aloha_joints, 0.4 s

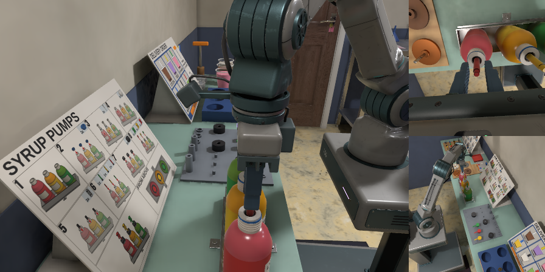R joints -22 34 40 80 -22 72 64, 438 439 1005, 0 0 -100, -1 -100 0, 24. Torso joints 455. Camera 471 777 1265, 9 -89 -45, -100 -10 0
[-0.387, 0.601, 0.696, 1.402, -0.377, 1.261, 1.111, 0.22, 0.455]

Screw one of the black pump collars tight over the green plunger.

[-0.369, 0.577, 0.743, 1.321, -0.375, 1.371, 1.042, 0.22, 0.455]
